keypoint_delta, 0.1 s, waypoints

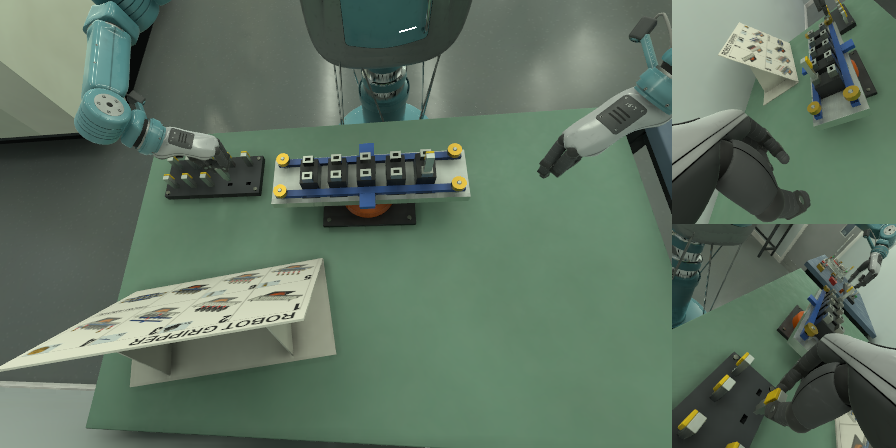R -331 585 371, 0 100 -1, 100 0 -2, 1, tips 15 35 124, 16 59 125, 7 44 69. L 297 505 283, 0 100 0, 88 0 48, 24, tips 16 -20 124, 15 -74 125, 6 -44 74. Base. Camera 678, -12 92 36, 99 13 0

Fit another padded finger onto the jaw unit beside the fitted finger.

R558454489505500501496500501t501510497i502490497m500500497 L501500500503501502495501498t500500500i499500500m500500500 B500500500
